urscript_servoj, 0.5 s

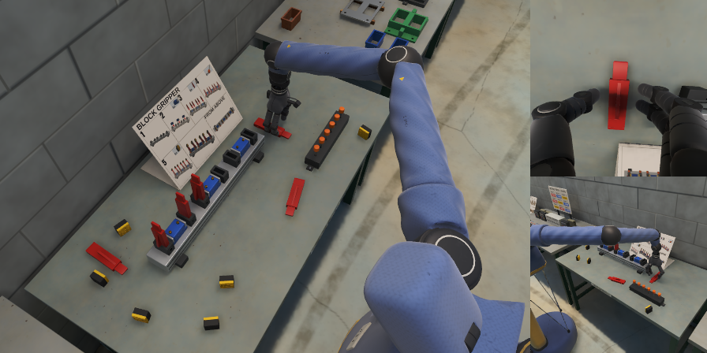R joints 102 65 -127 69 -68 13 5, 735 -801 56, -1 -1 -100, 1 100 -1, 62, tips 0 -43 177, 15 41 178, -15 41 178. Torso joints 725. Base. Camera 198 259 1379, 28 -50 -82, -87 -49 0
servoj([1.7861, 1.1324, -2.2115, 1.2006, -1.1904, 0.2313, 0.0947])
rq_move(152)
set_thumb([0.000, -0.043, 0.177])
set_index([0.015, 0.041, 0.178])
set_middle([-0.015, 0.041, 0.178])
set_torso([0.725])
set_base([0.000, 0.000, 0.0000])

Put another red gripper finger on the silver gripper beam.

servoj([1.7121, 1.1248, -2.1797, 1.1782, -1.1483, 0.2240, 0.0945])
rq_move(180)
set_thumb([0.000, -0.034, 0.177])
set_index([0.015, 0.032, 0.178])
set_middle([-0.015, 0.032, 0.178])
set_torso([0.724])
